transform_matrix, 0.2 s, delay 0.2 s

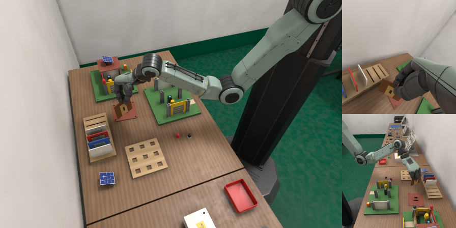R 487 -504 960, 18 -4 -98, -7 -100 2, 0, tips 20 47 148, 31 65 150, 9 65 150, -14 51 68. Base. Camera 914 95 1675, -52 -41 -75, -63 78 1
matrix: 0.981 -0.067 0.184 0.487 -0.061 -0.997 -0.036 -0.504 0.186 0.024 -0.982 0.960; gripper: 0.000; thumb: 0.020 0.047 0.148; index: 0.031 0.065 0.150; middle: 0.009 0.065 0.150; ring: -0.014 0.051 0.068
base: 0.000 0.000 0.000

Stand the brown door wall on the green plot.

matrix: 0.958 0.226 0.177 0.422 0.225 -0.974 0.025 -0.472 0.178 0.016 -0.984 0.972; thumb: 0.021 0.062 0.143; index: 0.029 0.058 0.147; middle: 0.008 0.058 0.147
